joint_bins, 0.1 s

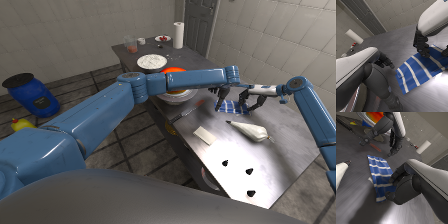R joints 44 38 -29 73 80 -72 -45, 847 -336 25, 2 12 -99, 58 81 11, 34, tips 21 39 177, 30 94 178, 6 95 178, -17 96 172, -39 99 155. L joints 74 5 -83 76 37 -80 75, 836 -152 60, 1 0 -100, -100 -4 0, 133, tips 8 28 169, 30 -110 178, 6 -142 178, -18 -143 173, -40 -134 153. Torso joints 381. Camera 136 16 652, 65 16 -75, 23 -97 0

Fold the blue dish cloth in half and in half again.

128 128 128 128 128 128 128 71 128 128 128 128 128 128 128 128 128 128 128 128 128 128 128 125 128 127 136 125 121 136 248 128 128 128 128 128 128 128 128 128 128 128 128 128 128 128 128
